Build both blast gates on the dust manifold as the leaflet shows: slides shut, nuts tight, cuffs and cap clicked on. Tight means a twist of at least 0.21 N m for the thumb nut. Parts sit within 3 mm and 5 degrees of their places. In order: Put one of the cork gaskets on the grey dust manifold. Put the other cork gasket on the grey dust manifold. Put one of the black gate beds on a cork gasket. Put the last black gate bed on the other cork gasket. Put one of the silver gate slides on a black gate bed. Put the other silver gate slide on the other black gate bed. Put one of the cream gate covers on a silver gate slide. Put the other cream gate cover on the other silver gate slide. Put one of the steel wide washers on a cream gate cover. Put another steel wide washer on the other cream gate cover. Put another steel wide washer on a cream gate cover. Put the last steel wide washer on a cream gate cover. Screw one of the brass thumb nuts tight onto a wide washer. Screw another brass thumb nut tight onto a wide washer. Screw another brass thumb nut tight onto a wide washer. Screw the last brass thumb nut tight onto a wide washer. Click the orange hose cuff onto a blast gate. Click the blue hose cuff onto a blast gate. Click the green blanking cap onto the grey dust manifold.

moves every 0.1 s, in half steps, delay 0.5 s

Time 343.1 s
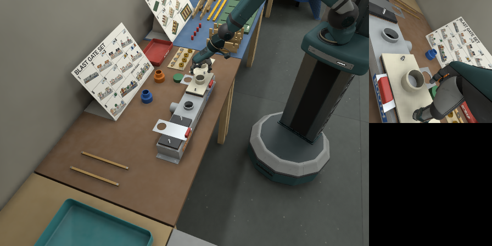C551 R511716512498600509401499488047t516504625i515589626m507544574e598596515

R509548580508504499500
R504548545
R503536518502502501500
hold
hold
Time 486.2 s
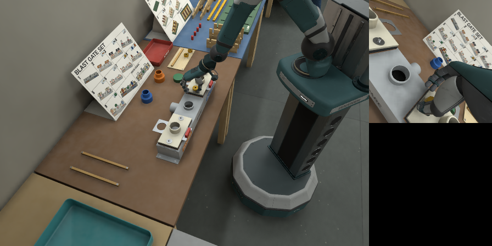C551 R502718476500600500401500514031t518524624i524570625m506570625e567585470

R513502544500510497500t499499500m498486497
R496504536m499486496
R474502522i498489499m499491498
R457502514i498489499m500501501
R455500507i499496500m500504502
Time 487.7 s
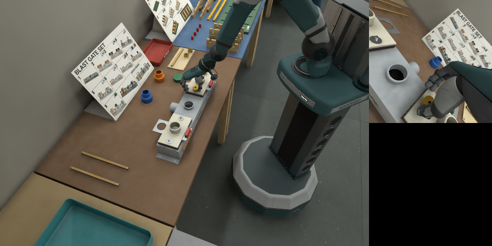C551 R500718477501600501401501514036t516519625i523570625m506571625e567586471

hold
hold
R517500496
R531500497
R528500513500504500500
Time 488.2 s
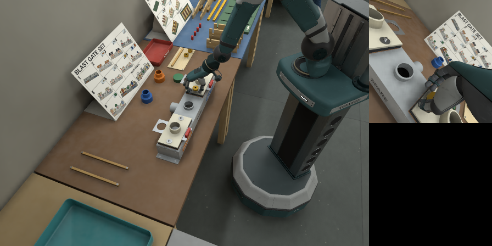C551 R503718476500600500401500514031t516524624i523570625m506571625e568585470

R517502533500508500500
R513502544498512499500m499489498
R513502544500512497500m498485497
R496502536m499485497
R474502522i498489499
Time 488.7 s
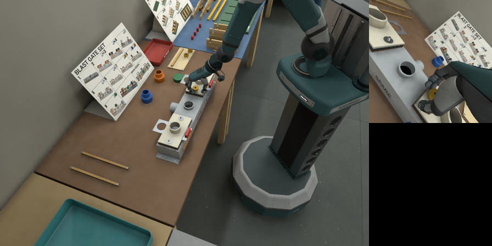C551 R507717476500600501401500514037t515523624i523570625m507580627e569583470

R457502514i498489498m500501500
R455500507500500500500i499496499m500505501
R476500488500496500500i500501500
R494498469502492501500
R492500460500490503500t505505500
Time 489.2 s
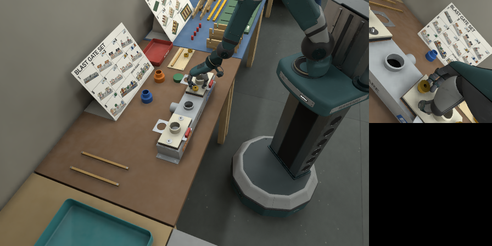C551 R505718484500600500402500521031t515523624i524572625m506565624e569585474

R486500460499492502500t509507500
R504498470t511512500
R531500482500498500500t508514499
R546500489500498500500t503508499
R542498493t498500500
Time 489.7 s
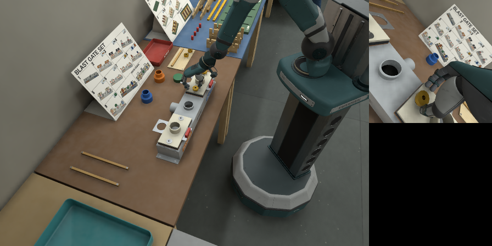C551 R500718480501600501401500516040t508515624i523570625m506570625e566586472

R527500512500504500500t496497500
R516502531498508499500
R515502544498512499500m499489498
R514502546498512499500m499486497
R496504536m499486497
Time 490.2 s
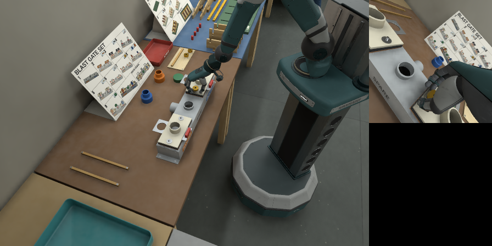C551 R506718475500600501401500513032t518527624i523570625m506576626e569584470

R474502522t500499500i498488499m500492498
R456500513i498489499m500501500
R456500505500498500500i499496500m500504501
R476500488500496500500i500501500
R493498471500492500500t501503500m500503501
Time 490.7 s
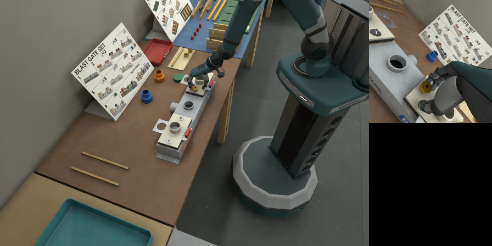C551 R507718483500600500402500521034t515524624i525578626m506568624e569584474

R492500460500490500500t504506500i501502500
R486500460500492500500t508508500
R504500470499494502500t510512500
R531500482t507514499
R546500489t503509499
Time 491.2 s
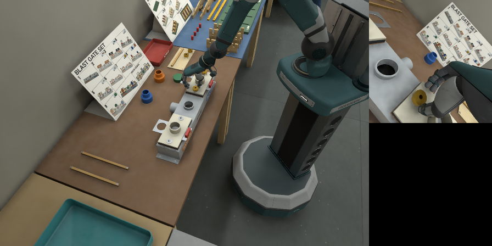C551 R500718482501600500402501518038t508517624i523569625m506570625e567586473

R544498495t499500500
R527500512500504500500t497497500
R516502531500508500500t497496500m500493498
R514502543498512499500m499489498
R514504546500512497500m499485497
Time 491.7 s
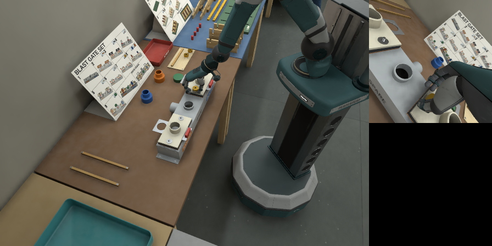C551 R505718475500600500401500514029t518527624i524570625m506572625e568584470

R496504536m499485496
R474502522i496489499m499490497
R457500514i497488499m500501501
R455500507500500500500i499496500m500505502
R475500489500496500500i500501500
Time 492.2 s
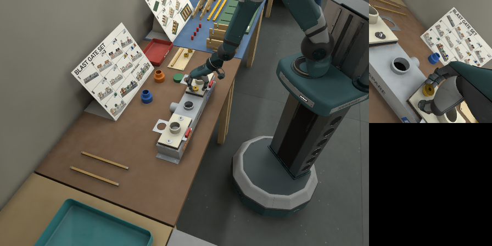C551 R507718481500600500402500520038t515523624i527580626m507574626e570583473

R493498471502492501500i501503500
R492498460502490501500t505506500m500501500
R488500459500492500500t510502500i500505500m500505500
R504500470499496502500t512506500
R528500482499498502500t510509499
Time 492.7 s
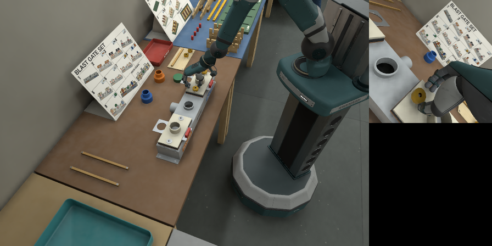C551 R500718484501600500402501520036t511518624i523569625m506570625e567586474

R530498492t502503500i500501500
Rt498499500
Rt497498500
hold
R500502503501498498500t499498500i500501500m500501500
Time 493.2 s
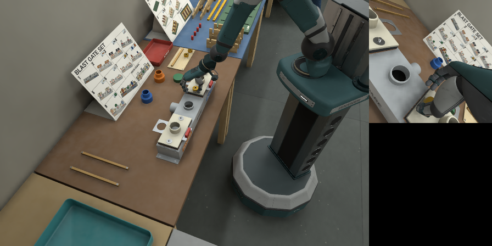C551 R501718476500600500401500514041t517519624i523574625m506574625e567586471

R500504516510490498500
R501506527521478499500t499500500m501500500
R503504518536456501500t500506500i500497500m500497500
R504502501546440504500t500504500i500496500m500495500
R502502494533456504500t500504500i500496500m500495500
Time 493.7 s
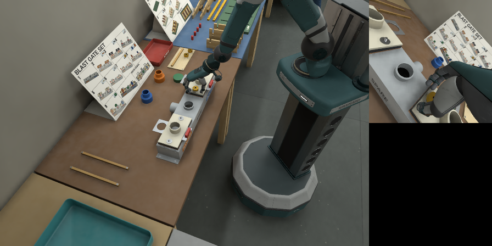C551 R504718476500600501401500513042t516518624i523575625m506575625e568585470

R500502497514482502500t499503500i500496500m500495500
Rt499503500i500496500m500495500
Rt500503500i500496500m500495500
Rt500504500i500501500m500495500
R502500501t500504500m500499500
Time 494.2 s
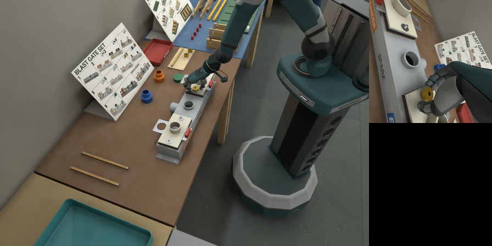C551 R504719479494596528402500478035t516522624i523572625m506571625e567585470

R502500501497504500500t501500500i500499500m500499500
R500500503487518497500t501514496i499491498m499491496
R498500506475534495500t503529490i498483496m499484493
R498500506469542497500t505538483i497478493m499479490
R498498509467546499500m499481491
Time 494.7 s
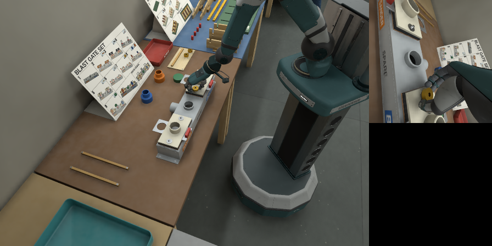C551 R504719480493595529403500476028t515526624i524571625m507566626e567585470

R499498510467548502500t508537483m499478490
R499498510468548504500
R501500511470546508500
R502500510470546511500
R504500508468544513500
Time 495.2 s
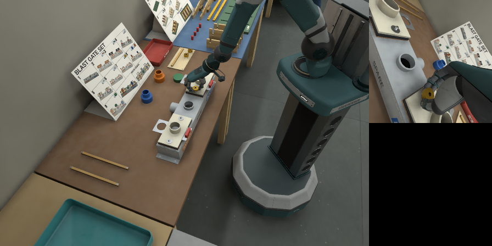C551 R504719479501600509400500504020t512529624i523563624m506565625e567585471

R504500508473540514500
R502502507482526509500
R502502504t512537483i497484494
hold
hold
